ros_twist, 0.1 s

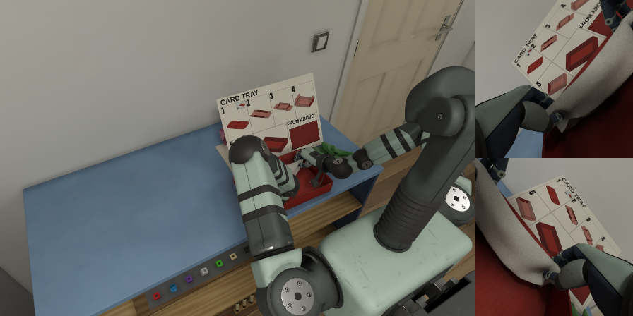R 533 -193 52, 45 5 -89, 89 8 45, 2, tips 14 36 103, 18 51 106, 4 50 105, -11 44 102. L 532 6 57, 45 -5 -89, -89 10 -45, 2, tips 13 -36 102, 16 -51 105, 3 -50 104, -10 -47 103. Base. Camera -86 404 911, 62 -33 -71, -47 -88 0

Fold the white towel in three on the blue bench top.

right_twist: {linear: {x: -0.038, y: 0.008, z: -0.014}, angular: {x: 0.00, y: 0.00, z: 0.00}}
right_gripper: {position: 0.000}
right_thumb: {thumb_x: 0.000, thumb_y: 0.000, thumb_z: 0.000}
right_index: {index_x: 0.000, index_y: 0.000, index_z: 0.000}
right_middle: {middle_x: 0.000, middle_y: 0.000, middle_z: 0.000}
right_ring: {ring_x: 0.000, ring_y: 0.000, ring_z: 0.000}
left_twist: {linear: {x: -0.034, y: -0.001, z: -0.003}, angular: {x: 0.00, y: 0.00, z: 0.00}}
left_gripper: {position: 0.001}
left_thumb: {thumb_x: 0.000, thumb_y: 0.000, thumb_z: 0.000}
left_index: {index_x: 0.000, index_y: 0.000, index_z: 0.000}
left_middle: {middle_x: 0.000, middle_y: 0.000, middle_z: 0.000}
left_ring: {ring_x: 0.000, ring_y: 0.000, ring_z: 0.000}
cmd_vel: {linear: {x: 0.000, y: 0.000}, angular: {z: 0.00}}
